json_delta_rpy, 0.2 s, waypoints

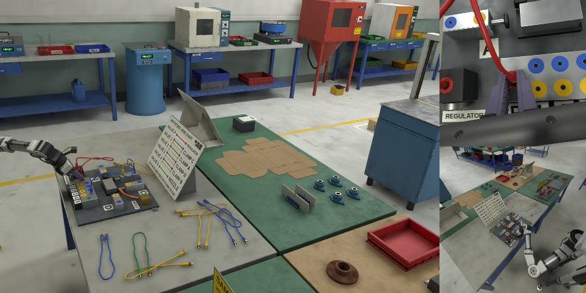R 734 137 73, 59 16 -79, 26 -97 0, 13. Base. Camera 759 -1545 1003, 34 84 -43, 93 -35 5

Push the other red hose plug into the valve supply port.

{"arm": {"position": {"x": -1.0, "y": -0.7, "z": 4.1}, "rotation": {"roll": 0.0, "pitch": -0.4, "yaw": -0.1}, "grip": 0.00}, "base": {"forward": -0.2, "left": 0.0, "turn_left": 0.0}}
